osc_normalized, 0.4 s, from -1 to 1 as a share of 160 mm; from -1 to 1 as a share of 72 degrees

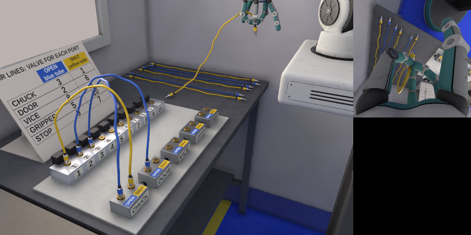R 385 -361 1174, 0 1 -100, 45 89 1, 1, tips 0 -9 134, 90 -29 145, 5 4 131, -5 8 132, -89 -29 145. Base. Camera 54 900 1442, 42 -77 -47, -88 -47 -1

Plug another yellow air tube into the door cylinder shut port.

[0.020, 0.165, 0.312, -0.003, 0.000, -0.029, 1.00, 0.000, 0.000, 0.000, 0.000, 0.000, 0.000, 0.000, 0.000, 0.000, 0.000, 0.000, 0.000, 0.000, 0.000, 0.000, 0.000, 0.000, 0.000]
